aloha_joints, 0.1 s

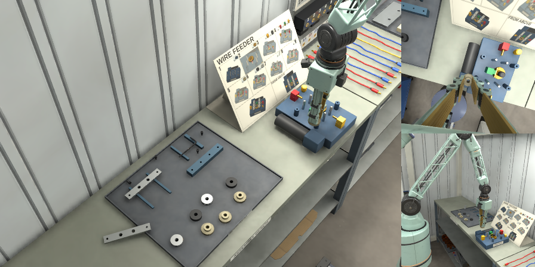R joints 12 34 128 4 19 -24, 607 -117 920, 0 2 -100, 13 -99 -2, 22. Torso joints 146. Base. Camera 122 929 2099, 46 -46 -76, -73 -69 -3
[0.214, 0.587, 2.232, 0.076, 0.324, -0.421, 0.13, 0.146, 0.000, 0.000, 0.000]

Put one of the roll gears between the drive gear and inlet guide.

[0.299, 0.590, 2.194, 0.013, 0.361, -0.376, 0.00, 0.146, 0.000, 0.000, 0.000]
